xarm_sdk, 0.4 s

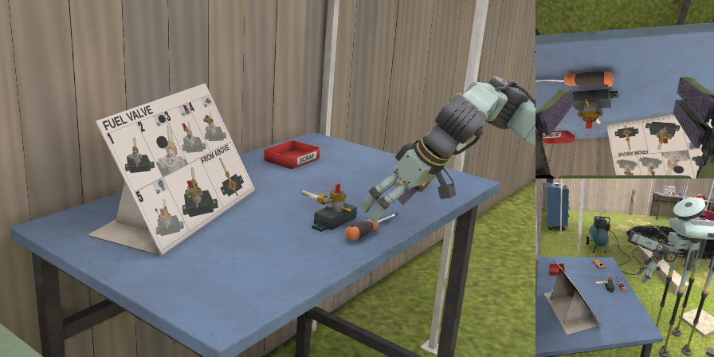R 573 395 121, 52 9 -85, -8 100 6, 109. Base. Camera -177 1390 631, 70 -62 -35, -66 -75 3
arm.set_servo_cartesian([573.0, 395.2, 120.9, 176.2, 31.5, -177.3])
arm.set_gripper_position(772)
base.move(0.0, 0.0, 0.0)

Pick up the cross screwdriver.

arm.set_servo_cartesian([590.9, 388.0, 120.6, 173.2, 27.0, -191.8])
arm.set_gripper_position(708)
